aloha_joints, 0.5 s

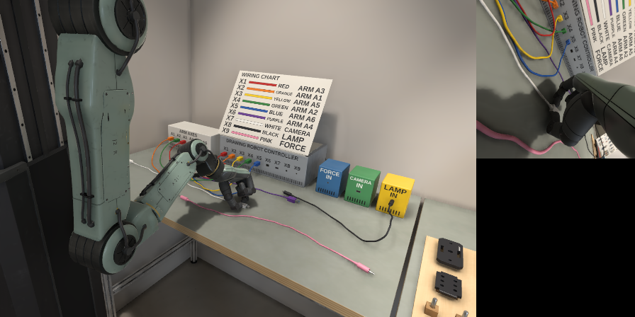R joints -73 -13 123 -33 -72 2, 315 340 4, 47 -18 -87, 48 87 8, 3, tips 23 40 128, 29 69 130, 8 54 76, -14 51 68. Torso joints 662. Base. Camera 351 -508 493, -7 93 -36, 99 9 4
[-1.270, -0.228, 2.145, -0.579, -1.257, 0.034, 0.02, 0.023, 0.040, 0.128, 0.029, 0.069, 0.130, 0.008, 0.054, 0.076, -0.014, 0.051, 0.068, 0.662, 0.000, 0.000, 0.000]

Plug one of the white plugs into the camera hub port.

[-1.188, -0.193, 2.294, -0.502, -1.383, -0.138, 0.00, 0.025, 0.049, 0.124, 0.026, 0.060, 0.126, 0.008, 0.055, 0.075, -0.014, 0.052, 0.067, 0.662, 0.000, 0.000, 0.000]
